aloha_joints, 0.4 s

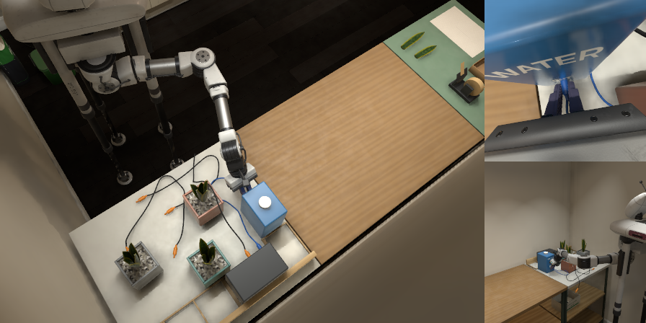R joints -88 91 97 94 104 55 -30, 757 391 50, 49 16 -86, 31 -95 0, 13. Torso joints 662. Base. Camera 1221 163 1465, -39 16 -91, 31 95 4
[-1.537, 1.591, 1.690, 1.645, 1.821, 0.961, -0.517, 0.12, 0.662, 0.000, 0.000, 0.000]

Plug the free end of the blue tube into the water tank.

[-1.612, 1.598, 1.691, 1.735, 1.827, 0.960, -0.524, 0.00, 0.662, 0.000, 0.000, 0.000]
